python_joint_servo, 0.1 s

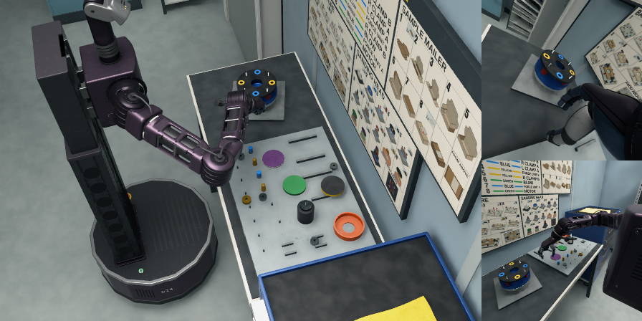R joints 70 55 -81 123 -117 55 -156, 445 -88 119, 0 1 -100, 67 74 1, 46, tips 13 10 105, 20 69 105, 5 69 105, -8 34 56, -18 33 50. Torso joints 591. Base. Camera 129 -1400 1577, 12 61 -78, 96 -28 -7
arm.servo_j([1.230, 0.956, -1.415, 2.145, -2.049, 0.963, -2.726])
arm.gripper.move(0.046)
arm.move_thumb(0.013, 0.010, 0.105)
arm.move_index(0.020, 0.069, 0.105)
arm.move_middle(0.005, 0.069, 0.105)
arm.move_ring(-0.008, 0.034, 0.056)
arm.move_little(-0.018, 0.033, 0.050)
torso.move(0.591)
base.move(0.000, 0.000, 0.000)

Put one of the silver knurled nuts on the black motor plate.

arm.servo_j([1.185, 1.082, -1.433, 2.203, -2.021, 0.891, -2.835])
arm.gripper.move(0.043)
arm.move_thumb(0.013, 0.011, 0.105)
arm.move_index(0.021, 0.069, 0.105)
arm.move_middle(0.005, 0.068, 0.105)
arm.move_ring(-0.008, 0.034, 0.055)
